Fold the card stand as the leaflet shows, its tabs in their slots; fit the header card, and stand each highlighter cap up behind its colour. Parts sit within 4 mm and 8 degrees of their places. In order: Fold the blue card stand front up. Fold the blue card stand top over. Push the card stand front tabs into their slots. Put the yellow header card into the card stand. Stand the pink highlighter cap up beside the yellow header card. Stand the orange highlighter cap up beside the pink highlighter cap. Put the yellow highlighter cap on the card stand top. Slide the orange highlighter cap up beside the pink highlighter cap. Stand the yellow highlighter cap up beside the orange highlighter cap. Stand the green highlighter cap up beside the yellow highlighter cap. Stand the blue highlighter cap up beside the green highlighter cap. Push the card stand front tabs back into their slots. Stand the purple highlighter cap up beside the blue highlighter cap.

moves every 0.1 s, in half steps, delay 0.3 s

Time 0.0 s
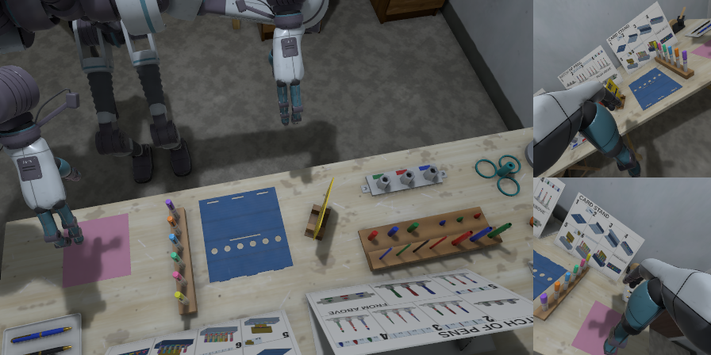C565 R399685317500600500518500402119t521487652i530630654m506630655e295689336 L509693393500600500482500598119t521513652i530370654m506370654e530719495

hold
R500494500 L500496500
R499482502e501484502 L500484500e501486498
R499464502e500468506 L499466502e500470500
R499448502498500499500e502454509 L499450502498500499500e500456500
R499442502e504452507 L499442502e502446499
R500442500e507454506 L500440500e505444497
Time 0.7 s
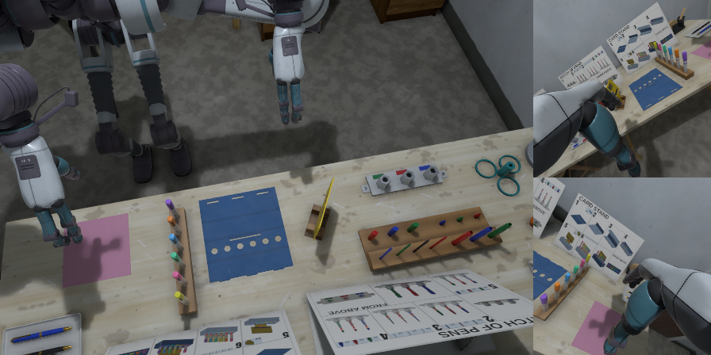C565 R399683318500600500518500402119t521487652i530630654m506630655e295688336 L509691393500600500482500598119t521513652i530370654m506370654e530718495

R501448498e505456505 L500448500e503448497
R501456498e502460507 L500456500e501456498
R500456500e502460507 L500456500e500456500
R500454500e502458507 L500454500e500454500
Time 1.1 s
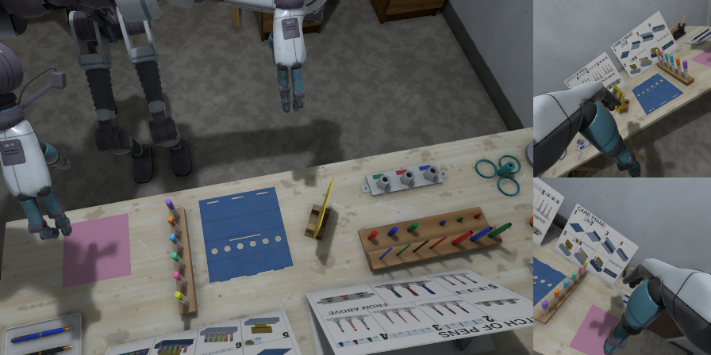C565 R399671318500600499518499402119t521487652i530630654m506630655e296678337 L509679394500600499482501598119t521513652i530370654m506370654e531708494

R500454500e502458507 L500454500e500454500
R500456500e502458507 L501454498e501454498
R500462500e500462506 L501460498e500458500
R501476498e498470508 L501474498e496470501
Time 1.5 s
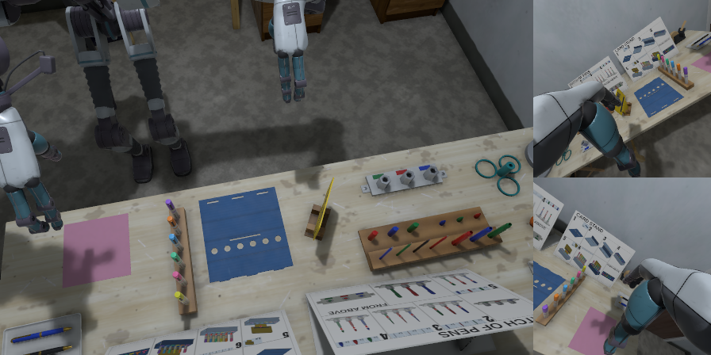C565 R399662318500600500518500402119t521487652i530630654m506630655e297670338 L509670394500600499482501598119t521513652i530370654m506370654e531699494

R501492498502500501500 L500490500502500501500e496486501
hold
hold
hold
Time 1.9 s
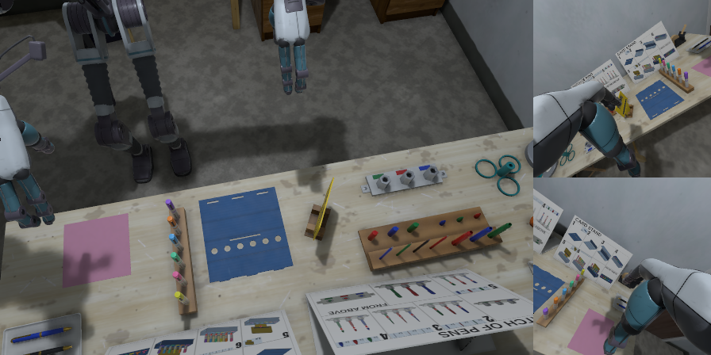C565 R399655318500600500518500402119t521487652i530630654m506630655e297662340 L509663393500600499482501598119t521513652i530370654m506370654e531691494

L500498500
hold
B500501500
B499503500
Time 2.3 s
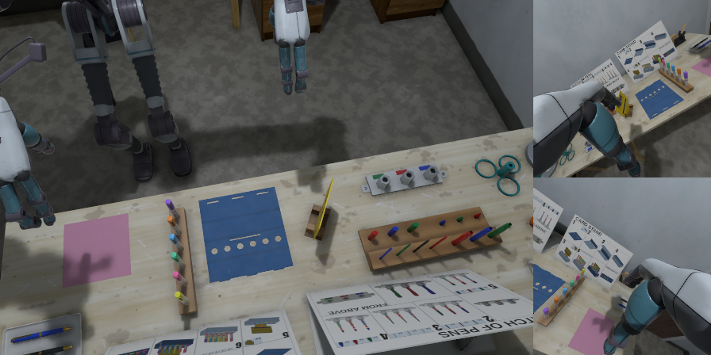C565 R399656317500600501518501402119t521487652i530630654m506630655e297662340 L509664393500600500482500598119t521513652i530370654m506370654e530690494

B497507500
B495511500
B493516500
B492519501
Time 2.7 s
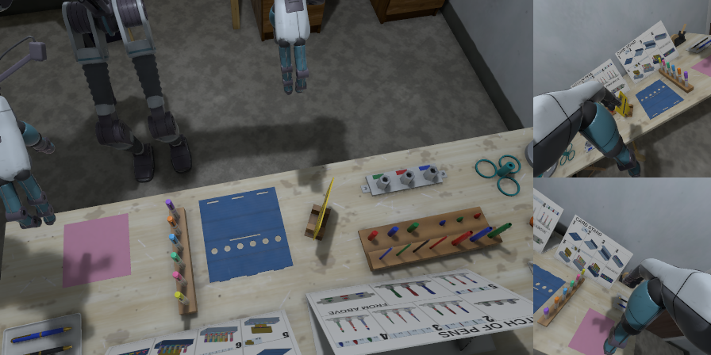C565 R399656318500600501518501402119t521487652i530630654m506630655e297662340 L509664393500600500482500598119t521513652i530370654m506370654e531690494

B491523501
B490526501
B488529500
B487532500
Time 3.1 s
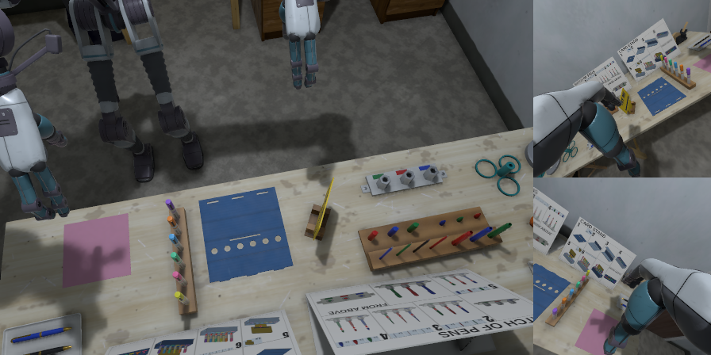C565 R405656322500600500518500402119t521487652i530630654m506630655e302662344 L515663398500600500482500598119t521513652i530370654m506370654e536690498

B486534500
B485537501
B484538501
B484540501
